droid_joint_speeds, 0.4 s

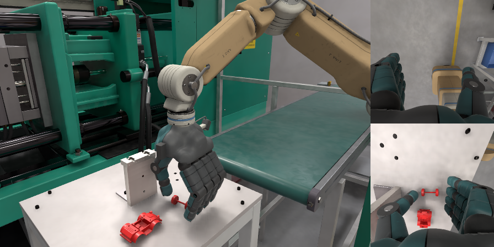R joints -29 136 92 -42 59 73, 429 -564 990, 0 0 -100, -14 99 0, 74, tips 0 -51 180, 43 48 184, 14 48 184, -14 48 184, -43 48 184. L joints 53 16 66 18 -115 100, 653 241 853, 0 0 -100, 0 -100 0, 156, tips 0 97 180, 43 -93 183, 14 -93 183, -14 -93 183, -43 -93 183. Torso joints 451. Camera 804 -180 1347, -67 -67 -32, -70 71 -2

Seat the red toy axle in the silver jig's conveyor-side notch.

[-0.08, 0.03, 0.01, 0.04, -0.08, -0.03, 0.52, 0.000, 0.000, 0.000, 0.000, 0.000, 0.000, 0.000, 0.000, 0.000, 0.000, 0.000, 0.000, 0.000, 0.000, 0.000, 0.00, 0.00, 0.01, 0.00, 0.00, 0.00, 0.00, 0.000, 0.000, 0.000, 0.000, 0.000, 0.000, 0.000, 0.000, 0.000, 0.000, 0.000, 0.000, 0.000, 0.000, 0.000, 0.000]
